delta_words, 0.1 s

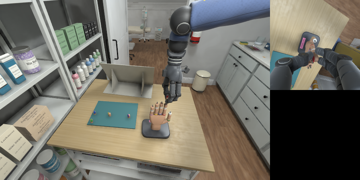R 171 426 481, -2 99 -17, 23 -16 -96, 6, tips 0 -15 176, 15 9 176, -15 17 178. Camera 1569, 0 62 79, 100 0 0

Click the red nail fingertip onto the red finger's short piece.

R left 1 down 8 near 2 tipaway 0 close 6t500508497i500499500m500488496
